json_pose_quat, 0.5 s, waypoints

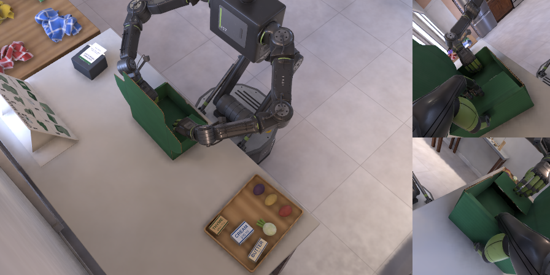R 501 -101 797, 3 0 -100, -13 99 0, 2, tips 17 39 123, 20 57 124, 4 55 124, -12 52 120, -27 56 108. L 518 162 871, 0 -15 -99, 6 99 -15, 44, tips 15 -21 123, 20 -76 125, 4 -85 125, -13 -84 121, -27 -85 109. Base. Camera 1149 891 2506, -36 -35 -87, -71 70 1
{"right": {"position": [0.501, -0.101, 0.797], "rotation": [0.013, -0.063, 0.998, -0.001], "gripper": 0.002, "thumb": [0.017, 0.039, 0.123], "index": [0.020, 0.057, 0.124], "middle": [0.004, 0.055, 0.124], "ring": [-0.012, 0.052, 0.120], "little": [-0.027, 0.056, 0.108]}, "left": {"position": [0.518, 0.162, 0.871], "rotation": [0.000, 0.031, 0.997, -0.077], "gripper": 0.044, "thumb": [0.015, -0.021, 0.123], "index": [0.020, -0.076, 0.125], "middle": [0.004, -0.085, 0.125], "ring": [-0.013, -0.084, 0.121], "little": [-0.027, -0.085, 0.109]}, "base": [0.000, 0.000, 0.000]}

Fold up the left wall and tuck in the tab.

{"right": {"position": [0.501, -0.101, 0.791], "rotation": [0.015, -0.060, 0.998, 0.002], "gripper": 0.000, "thumb": [0.015, 0.075, 0.102], "index": [0.020, 0.034, 0.113], "middle": [0.005, 0.049, 0.121], "ring": [-0.010, 0.045, 0.117]}, "left": {"position": [0.517, 0.161, 0.856], "rotation": [0.002, 0.032, 0.999, -0.034], "gripper": 0.008, "thumb": [0.017, -0.042, 0.119], "index": [0.020, -0.064, 0.123], "middle": [0.004, -0.077, 0.124], "ring": [-0.013, -0.075, 0.122], "little": [-0.027, -0.076, 0.109]}, "base": [0.000, 0.000, -0.001]}
